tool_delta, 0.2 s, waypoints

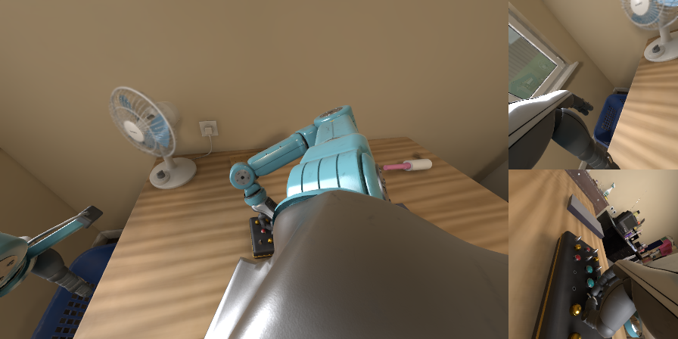R 62 512 272, -2 98 -18, 90 -6 -43, 1, tips 17 34 107, 18 57 108, 6 44 68. L -335 336 100, 0 100 0, 93 0 -38, 96, tips 15 12 123, 21 -106 124, 4 -106 125. Base. Head -68 42. Camera 562, 0 67 75, 100 0 0

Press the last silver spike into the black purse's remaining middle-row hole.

R500500500500500501507t500495500i499505500m500500500 L500500500500500500500 B500500500 E501500
